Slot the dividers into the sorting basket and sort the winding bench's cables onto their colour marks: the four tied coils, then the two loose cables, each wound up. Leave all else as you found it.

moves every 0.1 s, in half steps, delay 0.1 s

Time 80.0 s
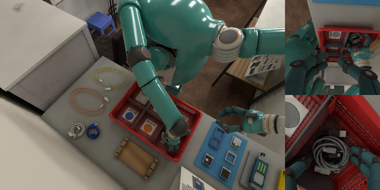C563 R531697284500600499517499401081t500450645i512547647m488549647e495609344 L578646295447577536443499418019t500519645i512482646m488482646e652578330

Rm500500499
Rm500499500
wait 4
R500498500
R500496500
hold
hold
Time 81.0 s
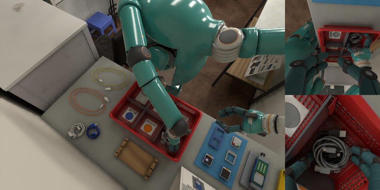C563 R531696284500600499517499401080t500451645i512548647m488548647e495609344 L578646295447577536443499418019t500519645i512482646m488482646e652578330

hold
R501496502
R505492504
R507490503
R507490503
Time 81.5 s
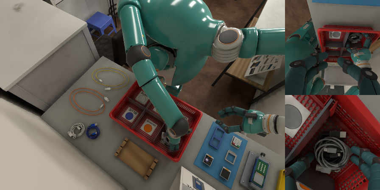C563 R532695285500600499517499401080t500451645i512548647m488548647e495608344 L578646295447577536443499418019t500519645i512482646m488482646e652578330

hold
R501498502
hold
hold
Rt500504500i500496500m500496500
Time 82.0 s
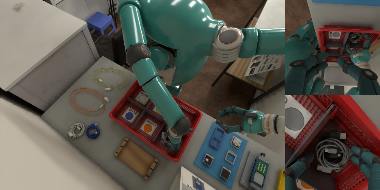C563 R533694285500600499517499401080t500451645i512548647m488548647e495607344 L578646295447577536443499418019t500519645i512482646m488482646e652578330

Rt500512500i500488500m500488500
Rm500488500
R500500500t500509500i500489500m500488500
Rt500501500i500501500m500499500
Rt500505500i500499500m500497500
